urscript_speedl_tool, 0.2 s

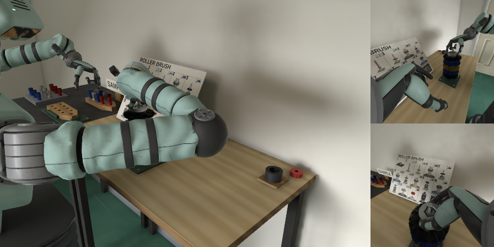R -148 335 921, -46 77 45, 71 0 71, 30, tips 13 11 104, 13 68 105, 6 38 52. L -348 316 1066, 10 77 -64, -99 0 -16, 41, tips 12 -2 104, 12 -76 106, 5 -37 62. Base. Camera 537, 0 39 92, 100 0 0

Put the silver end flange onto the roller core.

speedl(in_tool([0.000, 0.000, 0.000, 0.00, 0.00, 0.00]), a=5) # right
rq_move(158) # right
set_thumb([-0.005, -0.046, 0.005]) # right
set_index([-0.001, 0.051, 0.005]) # right
set_middle([0.000, 0.000, 0.000]) # right
speedl(in_tool([0.000, 0.000, 0.000, 0.00, 0.00, 0.00]), a=5) # left
rq_move(124) # left
set_thumb([0.000, 0.000, 0.000]) # left
set_index([0.000, 0.000, 0.000]) # left
set_middle([0.000, 0.000, 0.000]) # left
set_base([0.000, 0.000, 0.00])
